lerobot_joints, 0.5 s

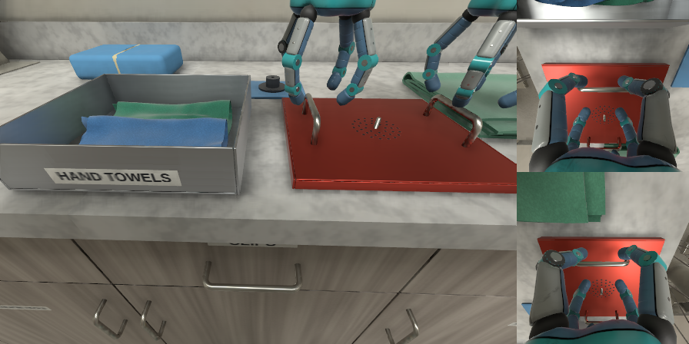R joints 72 64 -66 108 -90 89 105, 444 -263 72, 0 0 -100, -69 72 0, 60, tips 0 -37 123, 37 0 123, 0 36 123, -37 0 123. L joints 100 10 -85 66 -78 80 118, 448 -73 73, -1 0 -100, 72 69 0, 60, tips 0 37 123, 37 0 123, 0 -37 123, -37 0 123. Torso joints 482. Base. Head 0 39. Camera 163 0 166, 78 0 -63, 0 -100 0
{"right_j1.pos": 72.0, "right_j2.pos": 63.6, "right_j3.pos": -65.9, "right_j4.pos": 107.8, "right_j5.pos": -90.2, "right_j6.pos": 88.9, "right_j7.pos": 105.1, "right_grip.pos": 47, "right_thumb_x.pos": 0.0, "right_thumb_y.pos": -36.9, "right_thumb_z.pos": 122.9, "right_index_x.pos": 36.5, "right_index_y.pos": 0.0, "right_index_z.pos": 123.0, "right_middle_x.pos": 0.0, "right_middle_y.pos": 36.2, "right_middle_z.pos": 122.8, "right_ring_x.pos": -36.6, "right_ring_y.pos": 0.0, "right_ring_z.pos": 123.1, "left_j1.pos": 100.1, "left_j2.pos": 9.9, "left_j3.pos": -85.3, "left_j4.pos": 66.4, "left_j5.pos": -78.1, "left_j6.pos": 80.4, "left_j7.pos": 118.1, "left_grip.pos": 47, "left_thumb_x.pos": 0.0, "left_thumb_y.pos": 36.7, "left_thumb_z.pos": 123.0, "left_index_x.pos": 36.9, "left_index_y.pos": 0.0, "left_index_z.pos": 123.1, "left_middle_x.pos": 0.0, "left_middle_y.pos": -36.5, "left_middle_z.pos": 123.3, "left_ring_x.pos": -36.9, "left_ring_y.pos": 0.0, "left_ring_z.pos": 123.2, "t1.pos": 481.5, "forward.pos": 0.0, "left.pos": 0.0, "turn_left.pos": 0.0, "pan.pos": 0.1, "tilt.pos": 38.9}

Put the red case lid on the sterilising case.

{"right_j1.pos": 69.5, "right_j2.pos": 62.4, "right_j3.pos": -67.2, "right_j4.pos": 107.4, "right_j5.pos": -93.2, "right_j6.pos": 86.5, "right_j7.pos": 105.0, "right_grip.pos": 48, "right_thumb_x.pos": 0.0, "right_thumb_y.pos": -37.1, "right_thumb_z.pos": 123.0, "right_index_x.pos": 37.1, "right_index_y.pos": 0.0, "right_index_z.pos": 122.4, "right_middle_x.pos": 0.0, "right_middle_y.pos": 36.5, "right_middle_z.pos": 122.8, "right_ring_x.pos": -36.4, "right_ring_y.pos": 0.0, "right_ring_z.pos": 122.6, "left_j1.pos": 97.8, "left_j2.pos": 8.8, "left_j3.pos": -87.0, "left_j4.pos": 65.7, "left_j5.pos": -79.9, "left_j6.pos": 78.0, "left_j7.pos": 118.1, "left_grip.pos": 48, "left_thumb_x.pos": 0.0, "left_thumb_y.pos": 36.3, "left_thumb_z.pos": 123.0, "left_index_x.pos": 37.2, "left_index_y.pos": 0.0, "left_index_z.pos": 123.5, "left_middle_x.pos": 0.0, "left_middle_y.pos": -36.9, "left_middle_z.pos": 123.3, "left_ring_x.pos": -37.1, "left_ring_y.pos": 0.0, "left_ring_z.pos": 123.6, "t1.pos": 481.6, "forward.pos": 0.4, "left.pos": 0.1, "turn_left.pos": -0.1, "pan.pos": 0.1, "tilt.pos": 38.9}
